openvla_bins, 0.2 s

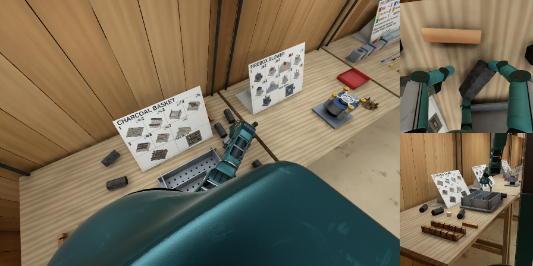R 187 52 915, 0 52 85, -10 85 -52, 82, tips 0 -35 152, 49 28 153, -49 28 153. Base. Camera 850, 0 -52 -86

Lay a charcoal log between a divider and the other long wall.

128 123 120 128 128 128 116 128 128 128 128 128 128 128 128 128 128 128 128
